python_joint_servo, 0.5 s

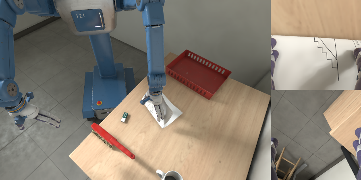R joints 123 0 64 0 -57 -90, 670 -225 198, 2 0 -100, 0 100 0, 126, tips 0 -75 146, 12 74 147, -12 74 147. L joints 119 10 87 -9 -31 22, 577 291 65, 1 0 -100, -92 -39 -1, 126, tips 0 75 145, 12 -74 146, -12 -74 147. Torso joints 590. Camera 997 153 799, -60 6 -80, 13 99 -2
right.servo_j([2.148, 0.001, 1.117, 0.001, -0.988, -1.572])
right.gripper.move(0.126)
right.move_thumb(0.000, -0.075, 0.146)
right.move_index(0.012, 0.074, 0.147)
right.move_middle(-0.012, 0.074, 0.147)
left.servo_j([2.086, 0.177, 1.516, -0.165, -0.539, 0.388])
left.gripper.move(0.126)
left.move_thumb(0.000, 0.075, 0.145)
left.move_index(0.012, -0.074, 0.146)
left.move_middle(-0.012, -0.074, 0.147)
torso.move(0.590)

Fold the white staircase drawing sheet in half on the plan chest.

left.servo_j([2.034, 0.189, 1.480, -0.158, -0.523, 0.359])
left.move_middle(-0.012, -0.074, 0.146)
